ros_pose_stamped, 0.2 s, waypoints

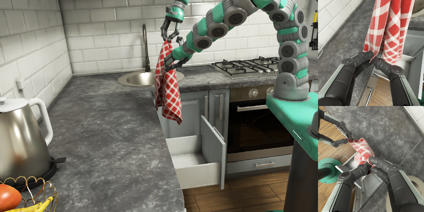R 680 -165 1194, 36 24 -90, 85 -48 22, 0, tips 0 -6 145, 12 4 147, -12 4 147. L 674 -39 1078, 61 -50 -62, -77 -57 -29, 0, tips 0 7 146, 12 -3 147, -12 -4 147. Camera 598 1085 1324, 11 -93 -36, -99 -9 -6
right_pose: {position: {x: 0.6800, y: -0.1649, z: 1.1940}, orientation: {x: -0.830, y: -0.511, z: -0.223, w: 0.007}}
right_gripper: {position: 0.0000}
right_thumb: {thumb_x: 0.0000, thumb_y: -0.0063, thumb_z: 0.1453}
right_index: {index_x: 0.0115, index_y: 0.0043, index_z: 0.1469}
right_middle: {middle_x: -0.0115, middle_y: 0.0035, middle_z: 0.1467}
left_pose: {position: {x: 0.6735, y: -0.0386, z: 1.0777}, orientation: {x: 0.771, y: -0.461, z: 0.433, w: 0.068}}
left_gripper: {position: 0.0000}
left_thumb: {thumb_x: 0.0000, thumb_y: 0.0072, thumb_z: 0.1459}
left_index: {index_x: 0.0115, index_y: -0.0027, index_z: 0.1471}
left_middle: {middle_x: -0.0115, middle_y: -0.0043, middle_z: 0.1474}

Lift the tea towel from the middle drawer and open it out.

right_pose: {position: {x: 0.6804, y: -0.1651, z: 1.1947}, orientation: {x: -0.830, y: -0.511, z: -0.223, w: 0.007}}
right_thumb: {thumb_x: 0.0000, thumb_y: 0.0098, thumb_z: 0.1369}
right_index: {index_x: 0.0115, index_y: -0.0083, index_z: 0.1407}
right_middle: {middle_x: -0.0115, middle_y: -0.0091, middle_z: 0.1406}
left_pose: {position: {x: 0.6740, y: -0.0384, z: 1.0771}, orientation: {x: 0.772, y: -0.460, z: 0.433, w: 0.072}}
left_gripper: {position: 0.0124}
left_thumb: {thumb_x: 0.0000, thumb_y: 0.0192, thumb_z: 0.1449}
left_index: {index_x: 0.0115, index_y: -0.0187, index_z: 0.1461}
left_middle: {middle_x: -0.0115, middle_y: -0.0183, middle_z: 0.1464}
